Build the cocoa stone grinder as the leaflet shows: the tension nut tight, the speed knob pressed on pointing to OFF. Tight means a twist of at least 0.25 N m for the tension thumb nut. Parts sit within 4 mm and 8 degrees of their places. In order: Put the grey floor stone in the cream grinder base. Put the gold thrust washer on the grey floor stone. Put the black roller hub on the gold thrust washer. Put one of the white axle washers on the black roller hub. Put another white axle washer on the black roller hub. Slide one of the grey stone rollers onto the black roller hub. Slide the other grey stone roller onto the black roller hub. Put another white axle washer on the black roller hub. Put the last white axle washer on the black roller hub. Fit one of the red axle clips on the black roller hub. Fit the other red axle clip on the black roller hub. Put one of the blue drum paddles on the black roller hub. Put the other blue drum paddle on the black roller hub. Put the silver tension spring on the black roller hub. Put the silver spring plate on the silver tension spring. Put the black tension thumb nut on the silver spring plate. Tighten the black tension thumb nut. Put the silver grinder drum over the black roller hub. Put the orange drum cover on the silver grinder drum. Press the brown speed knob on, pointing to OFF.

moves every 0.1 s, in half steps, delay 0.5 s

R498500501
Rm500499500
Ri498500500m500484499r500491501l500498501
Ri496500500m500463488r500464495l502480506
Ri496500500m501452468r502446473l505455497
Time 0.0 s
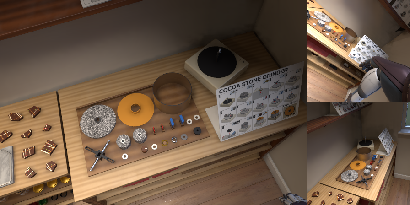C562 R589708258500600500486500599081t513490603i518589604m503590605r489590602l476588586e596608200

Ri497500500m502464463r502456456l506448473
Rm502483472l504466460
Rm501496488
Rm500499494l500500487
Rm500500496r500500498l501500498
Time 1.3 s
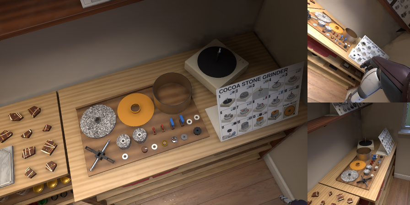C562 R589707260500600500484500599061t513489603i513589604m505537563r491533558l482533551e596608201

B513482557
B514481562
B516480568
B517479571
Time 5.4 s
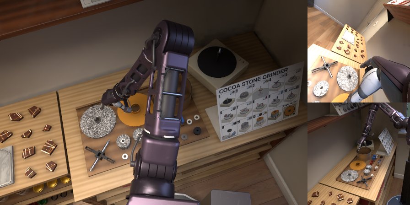C562 R445711355500600500401500510061t513489603i513589604m505537563r491533556l482533550e503611348

hold
hold
hold
hold
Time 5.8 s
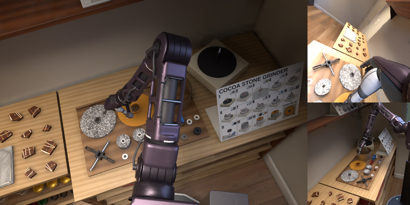C562 R445722355500600500401500510061t513489603i513589604m505537563r491533556l482533550e502621348

hold
hold
R482524507494506502500t500508501i499492501
R463548520486512505500t500512497i500489497
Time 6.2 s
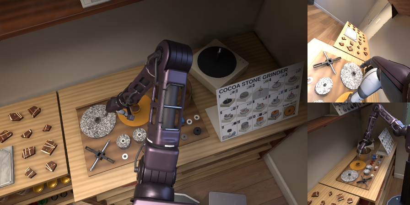C562 R445725355500600500401500510061t513489603i513589604m505537563r491533556l482533550e503626347

R446570533480516507500t500512495i500486491
R438580539478518507500t500512488i500488486
R436584539478518509500t501510493i500494497
R434582537478520509500t500512497i501491499m500500498r500500498l501501498e479630525
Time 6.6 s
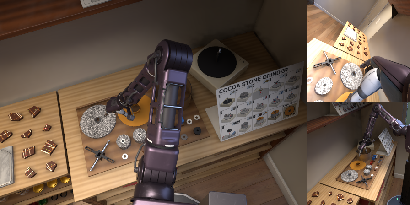C562 R445726355500600500401500510061t513489603i513589604m505537563r491533556l482533550e503626347

R436580535478520509500t500502496i500499498m500500499r500501500l501500500e459610518
R440580535478518507500t500504499i501494497r500501499l500500499
R436582537478518507500t499494498i499505497m500500501r500500501l500500501
R434584539480518509500t500499499i500502500
